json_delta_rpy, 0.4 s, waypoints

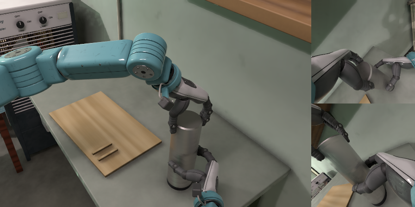R 621 47 104, 1 98 -17, 100 -1 1, 64, tips 15 9 124, 21 88 126, 4 88 126. L 622 47 220, 1 0 -100, -97 26 -1, 63, tips 15 -7 124, 21 -84 125, 4 -86 125. Camera 217 -274 673, 54 58 -61, 75 -65 4

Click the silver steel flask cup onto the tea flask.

{"right": {"position": {"x": 0.4, "y": 0.1, "z": 0.6}, "rotation": {"roll": 0.0, "pitch": 0.6, "yaw": 0.7}, "grip": 0.52, "thumb": {"thumb_x": 2.8, "thumb_y": 37.1, "thumb_z": -7.1}, "index": {"index_x": -1.1, "index_y": -24.2, "index_z": -2.8}, "middle": {"middle_x": 0.1, "middle_y": -14.2, "middle_z": -2.3}}, "left": {"position": {"x": -0.2, "y": 0.4, "z": 1.7}, "rotation": {"roll": 0.1, "pitch": 0.1, "yaw": -0.1}, "grip": 0.51, "thumb": {"thumb_x": 3.5, "thumb_y": -44.1, "thumb_z": -10.1}, "index": {"index_x": -1.0, "index_y": 29.4, "index_z": -5.8}, "middle": {"middle_x": 0.8, "middle_y": 15.6, "middle_z": -2.2}}}
